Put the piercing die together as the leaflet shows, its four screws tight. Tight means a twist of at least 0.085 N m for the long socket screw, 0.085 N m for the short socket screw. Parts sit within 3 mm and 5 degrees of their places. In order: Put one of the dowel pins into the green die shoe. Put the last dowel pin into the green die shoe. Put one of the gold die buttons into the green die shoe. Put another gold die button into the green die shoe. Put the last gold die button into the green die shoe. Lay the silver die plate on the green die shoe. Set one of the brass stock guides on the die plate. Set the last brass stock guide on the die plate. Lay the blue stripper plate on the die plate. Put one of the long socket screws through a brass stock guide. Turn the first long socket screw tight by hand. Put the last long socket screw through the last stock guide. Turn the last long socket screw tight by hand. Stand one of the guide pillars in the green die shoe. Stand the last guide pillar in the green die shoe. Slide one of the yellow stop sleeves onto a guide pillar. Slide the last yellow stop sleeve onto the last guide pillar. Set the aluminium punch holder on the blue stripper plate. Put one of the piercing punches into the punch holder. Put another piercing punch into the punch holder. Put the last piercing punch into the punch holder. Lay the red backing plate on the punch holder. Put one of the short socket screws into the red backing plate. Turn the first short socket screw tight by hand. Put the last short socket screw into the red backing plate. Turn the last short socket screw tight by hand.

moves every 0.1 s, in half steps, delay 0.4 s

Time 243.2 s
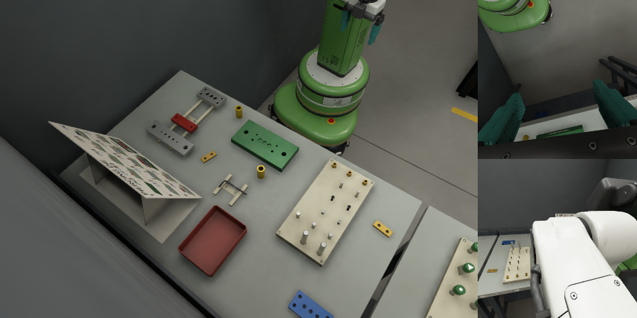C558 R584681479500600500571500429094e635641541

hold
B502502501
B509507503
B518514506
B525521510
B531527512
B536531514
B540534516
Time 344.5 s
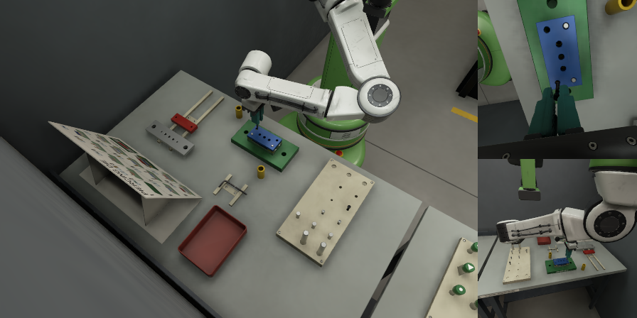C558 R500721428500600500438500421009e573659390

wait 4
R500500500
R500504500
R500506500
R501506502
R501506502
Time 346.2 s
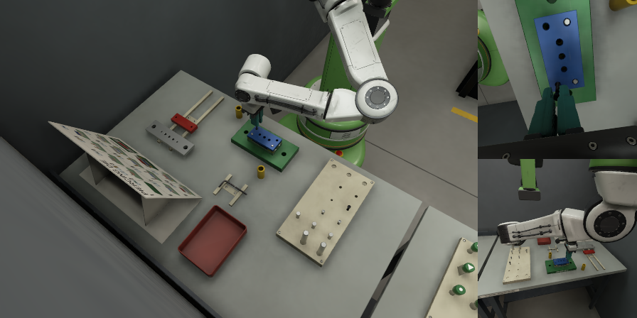C558 R499725429500600500438500421009e572661391

R500510500
R500508500
R501508502
R501510502
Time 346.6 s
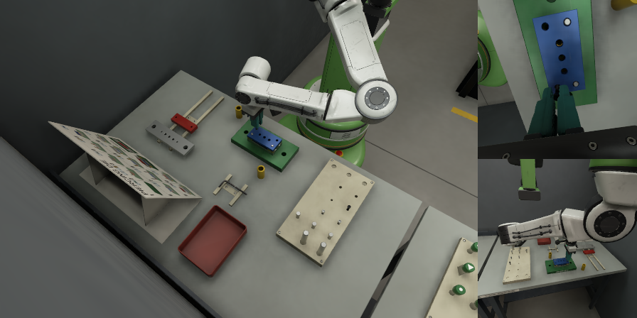C558 R499727429500600500438500421009e573662391

R500510500
R500510500
R500510500
R500510500
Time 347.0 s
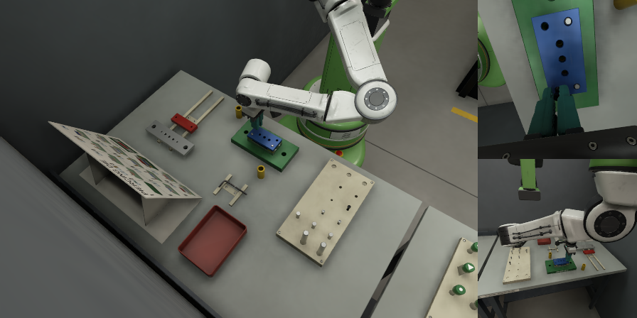C558 R499730429500600500438500421009e573663392

R500508500
R500506500
hold
hold
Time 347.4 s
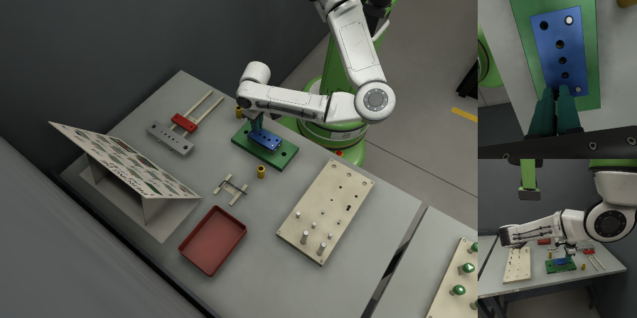C558 R499732429500600500438500421009e573663392

R501502502500546500500
R501502502500592500500
R501502502500612500500
R501502502500614500500
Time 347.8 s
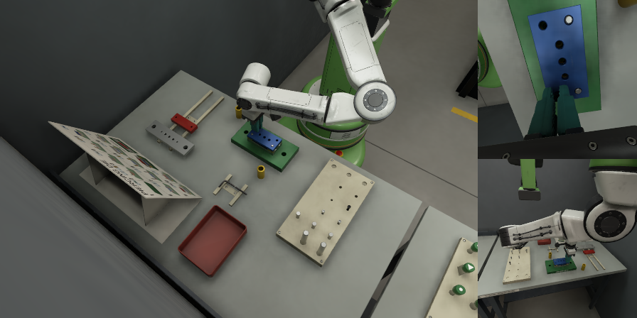C558 R499732429500600500438500421009e573664392

R500502500500612500500
R500502500500612500500
R500502500500612500500
R500502500500612500500
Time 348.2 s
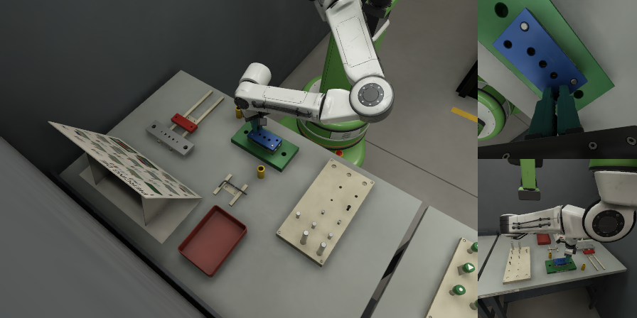C558 R499733429500600500404500474009e568654387

R500500500500612500500
R500500500500612500500
R500500500500612500500
R498500501500604500510
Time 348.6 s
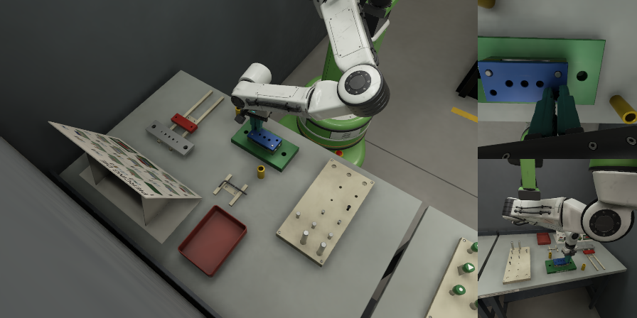C558 R499733429500600500415500553009e559641381

R498500501500566500507
hold
R500500500
R502500499500492500500
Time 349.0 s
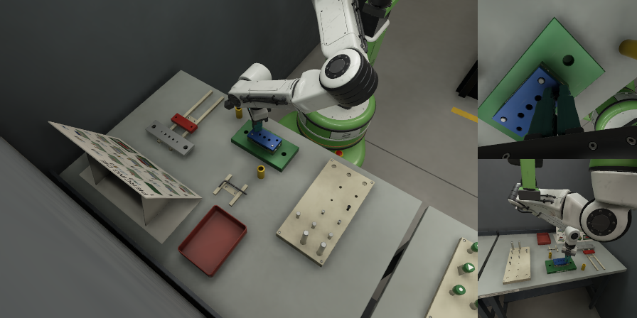C558 R499733429500600500491500600009e544625379

R500500500500456500500
R500498500500416500500
R500498500500394500500
R501498502498392501500
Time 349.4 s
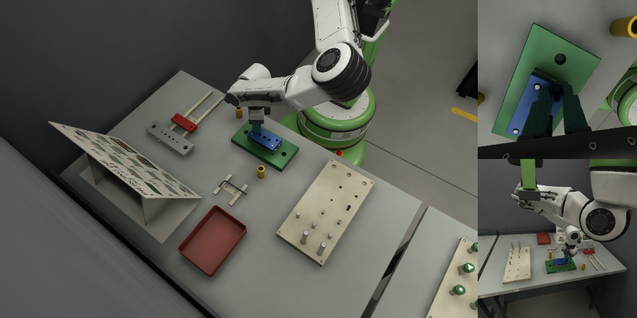C558 R499733429500600500501500600019e543624379

R500500500498392501500
R500500500500392500500
R500500500500392500500
R498500501500392500500
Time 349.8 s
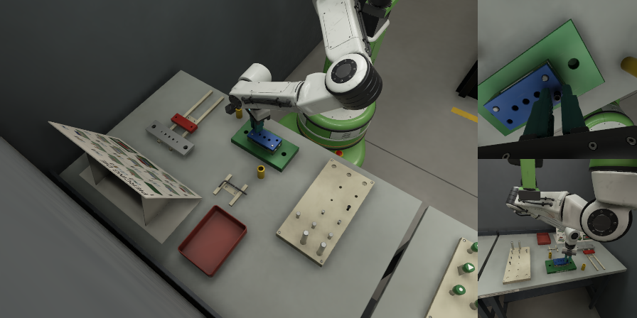C558 R499733429500600501443500582016e551631380

R500498500500392500500
R500498500499392498500
R501500502499392498500
R501500502500392500500
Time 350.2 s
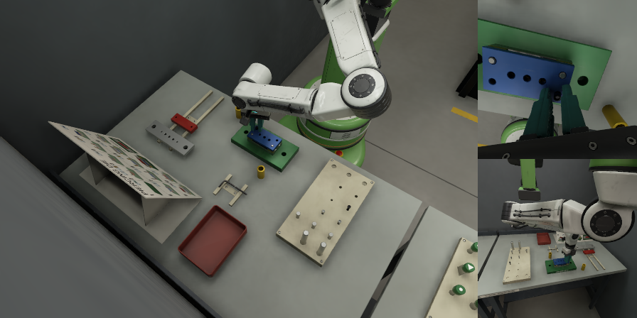C558 R499733429500600500401500516016e561644382

R500498500500392500500
R500498500500392500500
R498500501500392500500
R499500503500392500500
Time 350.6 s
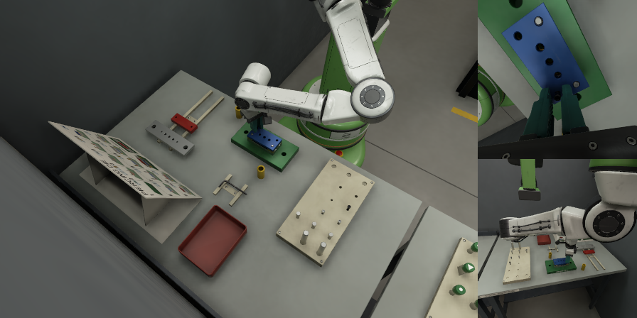C558 R499732429500600500420500440016e570657388

R501500502499392498500
R500498500499392498500e508548540
R500498500500392500500e503528524
R500500500500392500500e501510509
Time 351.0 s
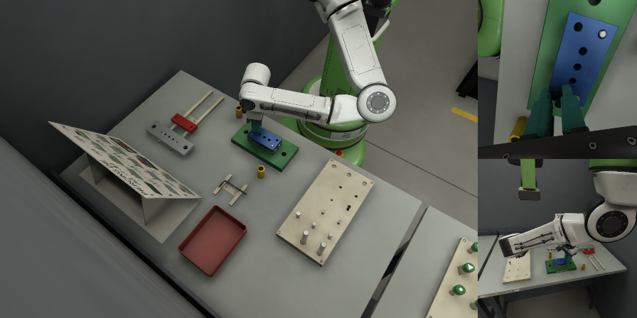C558 R499732429499600501499501400016e578675401

R500500500500392500500e498500501
R500500500500392500500e498494497
R500498500500392500500e500500500
R500498500500392500500e499504503
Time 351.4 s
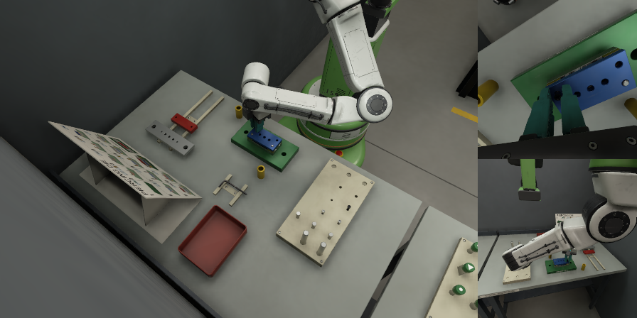C558 R499732429500600500564501423016e579682406

R500498500500392500500e498502501
R500500500500392500500e499498498
R500500500500392500500e502518520
R500498500500398500484
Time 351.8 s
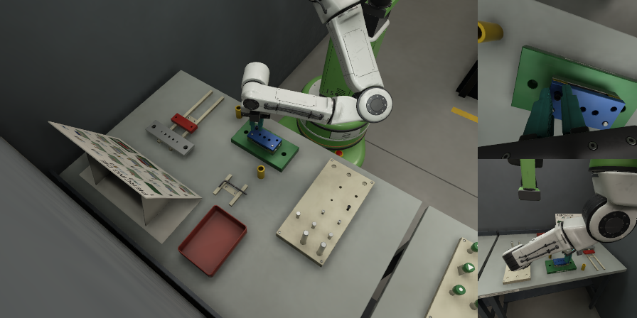C558 R499732429500600500600500502016e579682407

R499498503500434500500
R500500500500474500500
R500500500
hold
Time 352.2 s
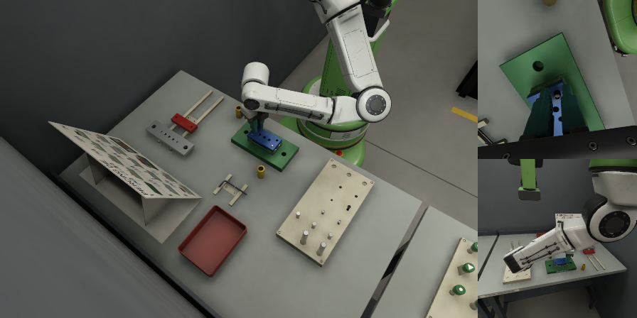C558 R499732429500600500569500573016e579687411

R501498502500500500500
hold
hold
hold
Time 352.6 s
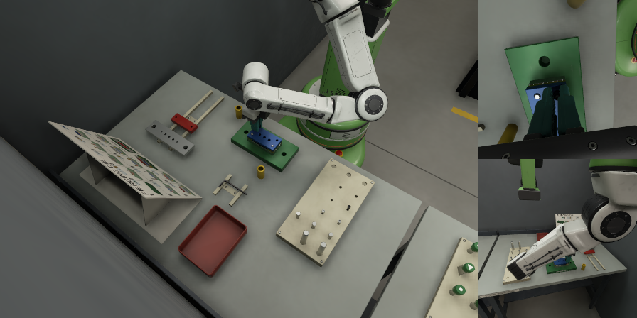C558 R499732429500600500560500580009e579689414

R501500502500546500500e498470466
R501500502500590500500
R501500502500608500500
R500500500500610500500e485430439
R500500500502610499500
R500500500499608498500
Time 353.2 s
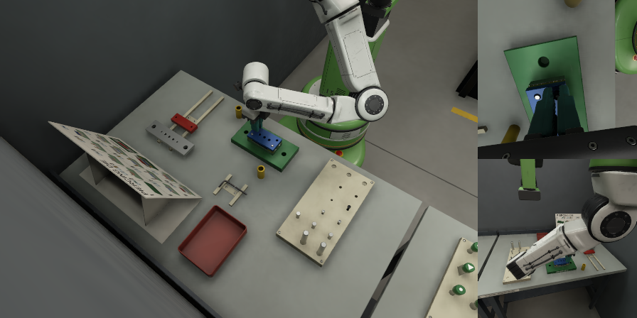C558 R499732429500600500569500572009e579687411

R500500500499608498500e469430449
R500500500500608500500
R500500500500608500500
R500500500500608500500e462434464
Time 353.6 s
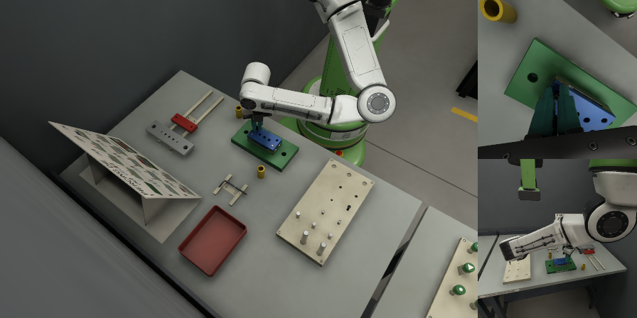C558 R499732429500600500599500490009e575669396

R500500500500608500500
R500500500500608500500
R500500500498608501500e455434476
R501500502498608501500
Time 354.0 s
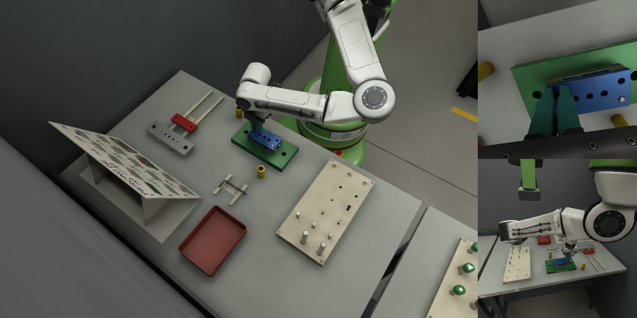C558 R499732429500600500569500428009e571658389

R499500503500610500500
R499500503500610500500
R501500502500608500500
R501500502500608500500e445440493
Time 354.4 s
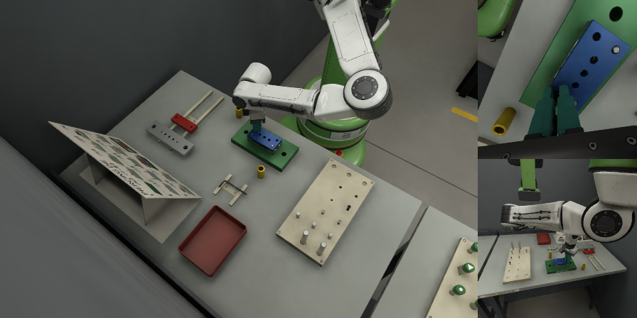C558 R499732428500600500486500401009e559640381

R501500502500608500500
R501500502500608500500
R501498502500608500500e460464503
R501498502500608500500e479484503
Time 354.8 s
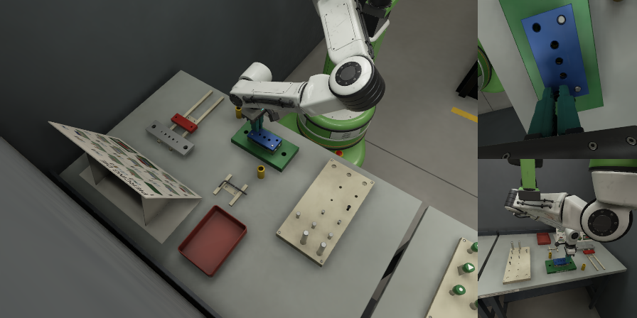C558 R499732428500600500419500442009e548628379

R501500502500608500500e491492501
R501500502500608500500e498502501
R501498502500610500500e503504501
R501498502500610500500e498500501
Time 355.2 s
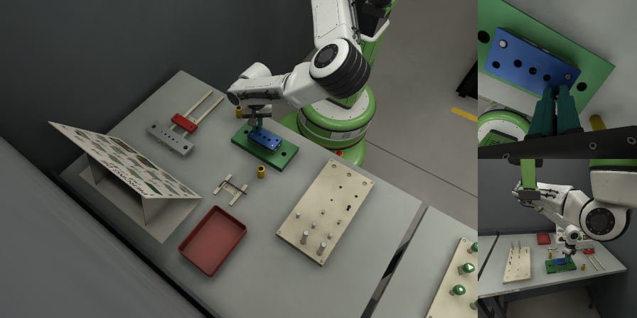C558 R499732428499600500400499509009e541621380

R501498502500608500500e494496501
R501500502500600500510
R501498502500564500507
hold
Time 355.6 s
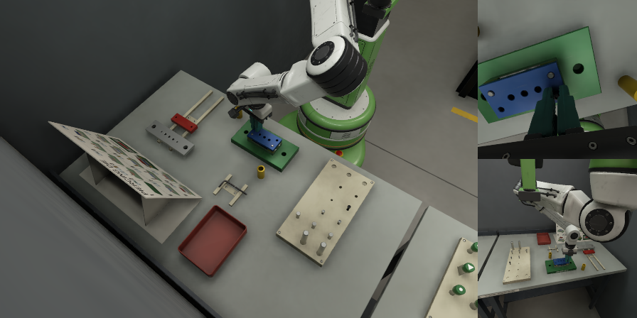C558 R499732428500600500438500578009e540620380

hold
R500500500500492500500
R500500500500456500500
R500500500500416500500
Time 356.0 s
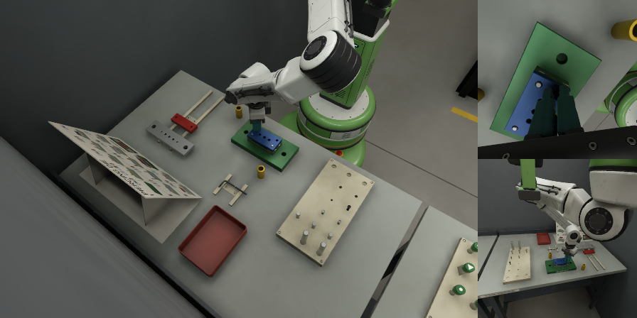C558 R499732429499600500500500600009e536617380

R499500498500394500500
R499500498500392500500
R500500500500392500500
R500500500500392500500
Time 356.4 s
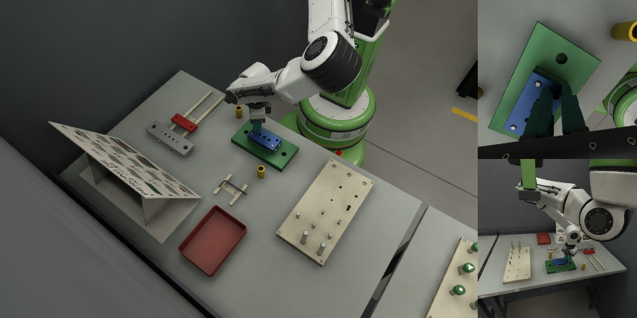C558 R499732429500600500488500599016e538618380

R500500500500392500500
R500500500499392498500
R501500502499392498500
R500500500500392500500
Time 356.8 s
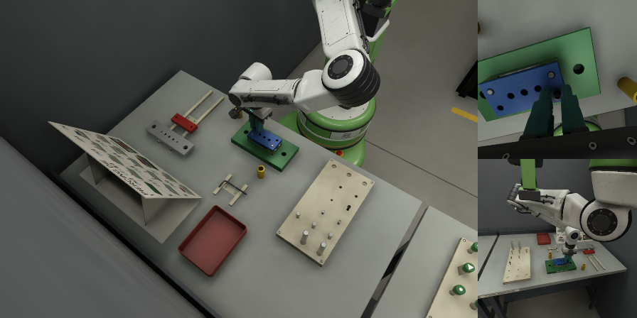C558 R499732429500600500415499553016e553633380

R500498500500392500500
R500498500500392500500
R499500503500392500500
R499500503500392500500
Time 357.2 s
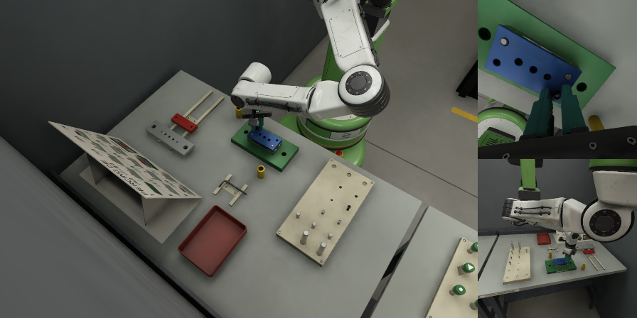C558 R499732429500600500401500485016e561643382

R500500500499392498500
R500500500499392498500
R500500500500392500500
R500500500500392500500
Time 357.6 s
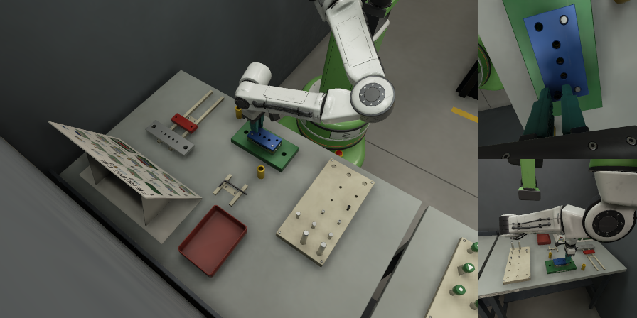C558 R499732429500600501442500419016e570656388

R500500500499392498500
R498500501499392498500e512558547
R500500500500392500500e505528525
R500500500500392500500e502504503
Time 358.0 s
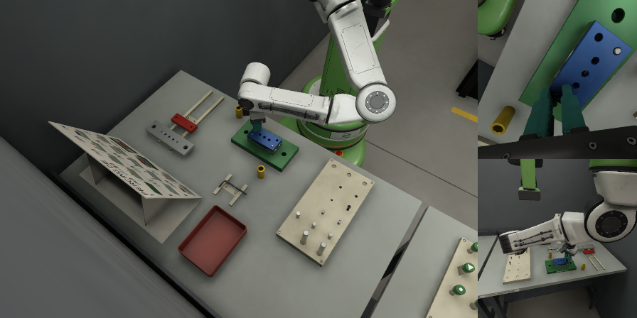C558 R499732429500600501519501402016e576671397

R501500502500392500500e499502503
R501500502500392500500e500504504
R500498500500392500500e498500501
R500498500500392500500e496496498
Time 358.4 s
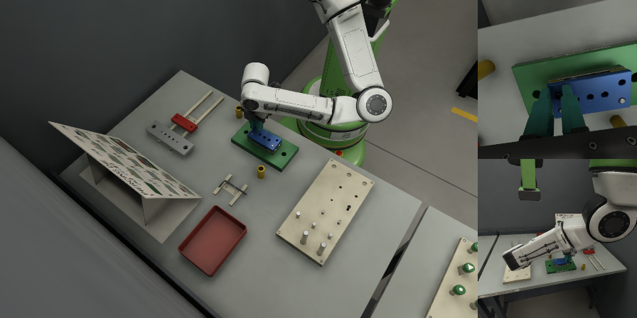C558 R499732429500600500584500446016e579682406

R500500500500392500500e502520520
R500500500500400500484
R500500500500434500500
R500500500500474500500
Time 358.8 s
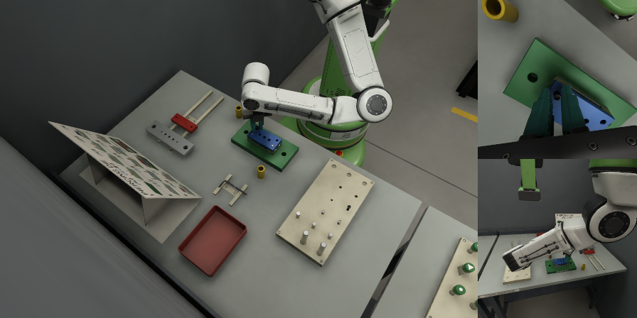C558 R499732429500600500597500523016e579682407

R500500500500494500500
hold
hold
hold
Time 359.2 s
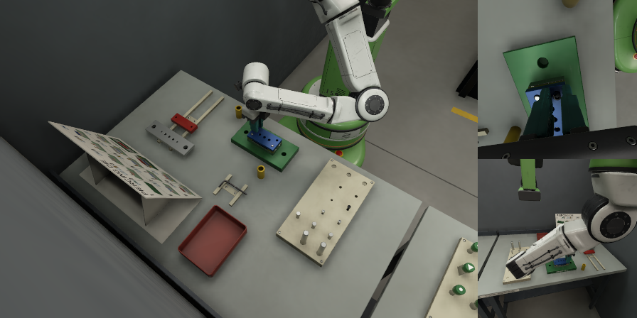C558 R499732429500600500562500579016e580689413

hold
hold
R501498502500546500500e497468467
R501498502500590500500
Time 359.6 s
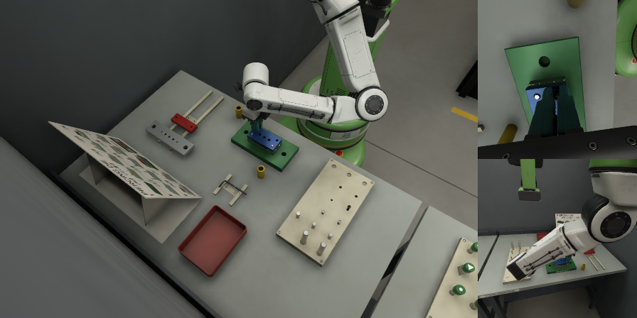C558 R499732428500600500560500580009e580689414

R501498502500608500500
R501498502500608500500e481428437
R501498502500610500500
R501498502500610500500
R501498502499608498500
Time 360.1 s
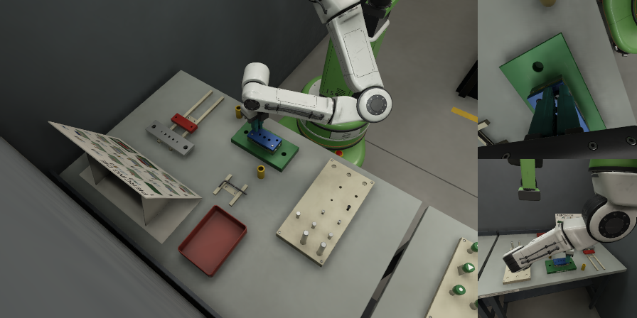C558 R499732429499600500592500540008e579680404

R500498500499608498500e466432455
R500498500500608500500
R500498500500608500500
R500498500500608500500e459432466
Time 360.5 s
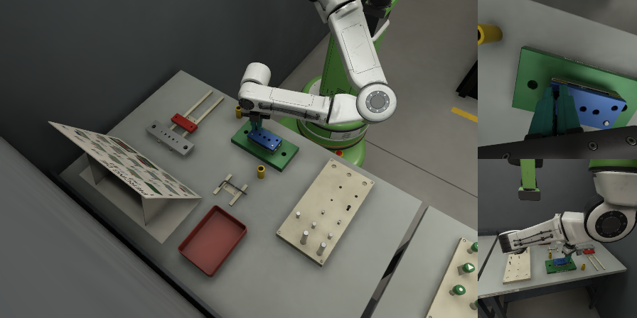C558 R499732429499600500595501470008e576668395

R501498502500608500500
R501498502500608500500
R501498502500610500500e454438481
R501498502500610500500
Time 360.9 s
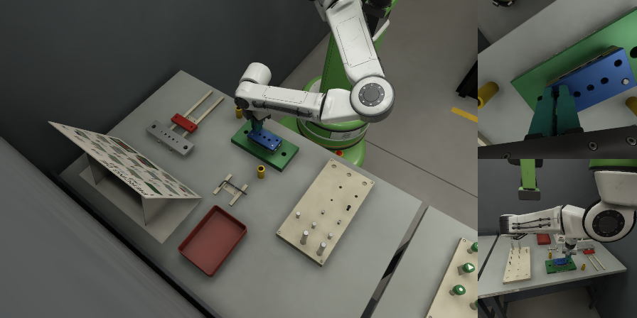C558 R499732429500600500536500407008e566651385

R501498502500608500500
R501498502500608500500e445440491
R501498502500608500500
R501498502500608500500
